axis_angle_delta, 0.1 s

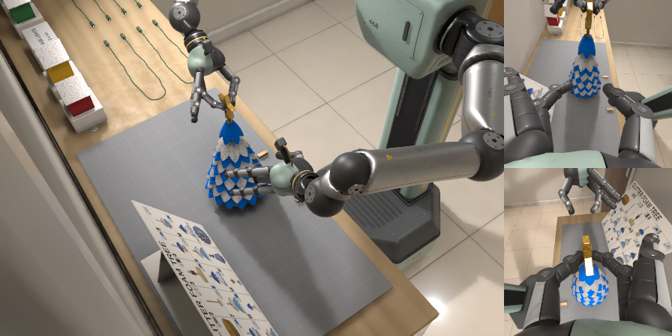R 632 -20 374, 7 86 -50, 100 -6 4, 6, tips 0 -13 144, 23 86 142, 0 11 145, -23 82 144. L 632 163 334, -3 -87 -49, -100 3 0, 46, tips 0 32 145, 23 -101 131, 0 -31 146, -23 -102 129. Base. Camera 1007 752 1236, -30 -53 -80, -84 54 -5

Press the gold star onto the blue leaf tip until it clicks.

right position: 0.0 0.0 -0.5; rotation: 0.73 -0.34 -0.60 0.1; gripper: 0.0; thumb: 0.0 1.4 -0.6; index: 0.0 0.2 -0.2; middle: 0.0 -2.1 -1.0; ring: 0.0 0.0 0.0
left position: 0.0 0.0 0.0; gripper: 4.6; thumb: 0.0 -0.1 0.0; index: 0.0 -0.3 -0.3; middle: 0.0 0.0 0.0; ring: 0.0 0.0 0.0
base: 0.0 0.0 0.0
